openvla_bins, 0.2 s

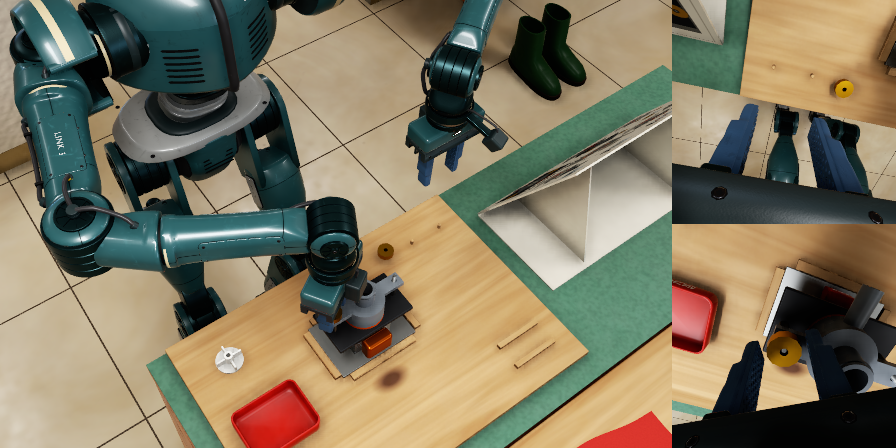R -5 125 1102, 0 58 81, 38 -75 54, 37. L 161 -86 1209, 0 58 81, -83 46 -33, 44. Base. Camera 1103, 0 -58 -81

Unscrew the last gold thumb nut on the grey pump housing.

128 128 128 127 175 196 86 128 128 128 128 128 128 102 128 128 128
